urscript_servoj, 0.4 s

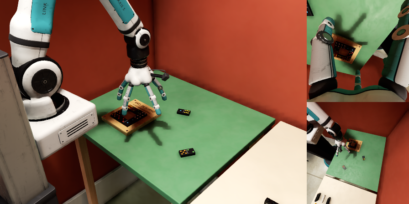R joints 9 13 136 1 31 -154, 413 -52 927, 0 1 -100, -81 58 1, 158, tips 0 -90 147, 113 -36 129, 53 73 147, -53 73 146, -112 -36 130. Torso joints 705. Base. Camera -300 -720 1535, 64 55 -53, 63 -77 -3
servoj([0.1529, 0.2287, 2.3793, 0.0130, 0.5375, -2.6810])
rq_move(0)
set_thumb([0.000, -0.090, 0.147])
set_index([0.113, -0.036, 0.129])
set_middle([0.053, 0.073, 0.147])
set_ring([-0.053, 0.073, 0.146])
set_little([-0.112, -0.036, 0.130])
set_torso([0.705])
set_base([0.000, 0.000, 0.0000])

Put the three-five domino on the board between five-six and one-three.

halt
